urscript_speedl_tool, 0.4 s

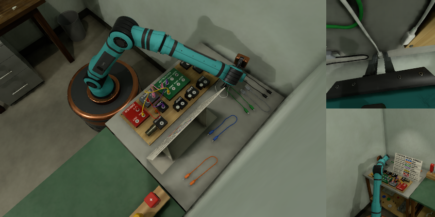R 359 1014 696, 37 74 56, -84 0 54, 19. Camera 1019, -6 90 43, 100 7 0

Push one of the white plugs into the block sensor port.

speedl(in_tool([0.000, -0.001, -0.001, 0.00, 0.00, 0.00]), a=5)
rq_move(255)
